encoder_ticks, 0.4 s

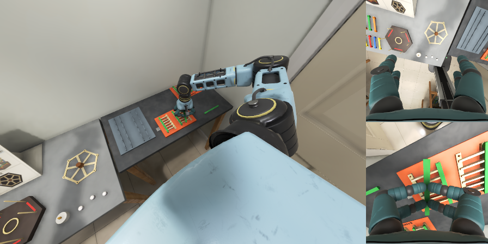R joints 49 79 -74 109 74 -70 -21, 392 -373 852, 0 0 -100, 60 80 0, 1, tips 19 -8 108, 19 8 108, -19 8 109, -19 -8 108. L joints 98 40 -70 76 -90 115 -53, 533 249 1180, 0 0 -100, 0 -100 0, 112, tips 19 66 131, 19 -66 131, -19 -66 131, -19 66 131. Torso joints 745. Base. Head -47 57. Camera 102 -52 1432, 38 -40 -84, -73 -69 0
2607,2944,1206,3289,2892,1256,1804,1,19,-8,108,19,8,108,-19,8,109,-19,-8,108,3157,2503,1250,2913,1021,3360,1444,112,19,66,131,19,-66,131,-19,-66,131,-19,66,131,745,0,0,2048,1517,2691

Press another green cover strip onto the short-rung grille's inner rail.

2632,2762,1196,3219,2824,1199,1650,0,19,-7,108,19,6,107,-19,4,106,-19,-5,107,3157,2504,1250,2915,1022,3360,1446,112,19,66,131,19,-66,131,-19,-66,131,-19,66,131,745,0,0,2048,1518,2691
